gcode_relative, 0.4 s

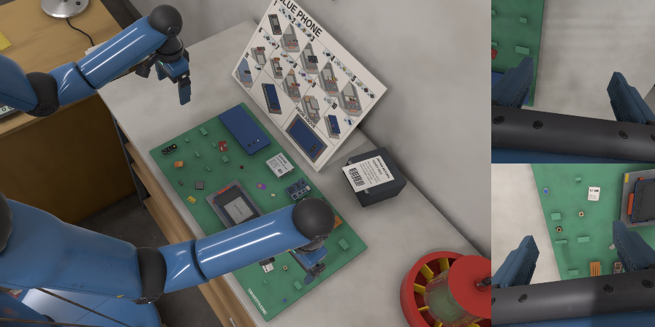R 509 -407 131, 0 0 -100, 0 100 0, 94. L 570 145 131, 0 0 -100, 0 100 0, 94. Base. Camera 191 -547 1069, 35 36 -86, 78 -62 6

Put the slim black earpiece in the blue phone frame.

T1 G91 G1 X-0.4 Y0.1 Z0.4
M100 (base) 46.0 11.2 0.0
